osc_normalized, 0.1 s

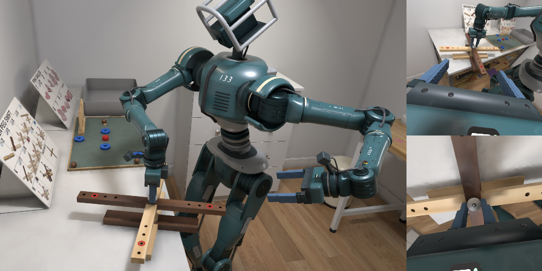R 406 101 124, 0 0 -100, -54 -84 0, 30. L 209 426 302, 49 -79 -37, -85 -53 0, 110. Base. Camera 838 882 796, -55 -71 -44, -81 58 10

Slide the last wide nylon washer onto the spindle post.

[0.010, 0.003, -0.006, -0.010, 0.038, 0.014, 1.00, 0.000, 0.000, 0.000, 0.000, 0.000, 0.000, -1.00, 0.000, 0.000, 0.000]
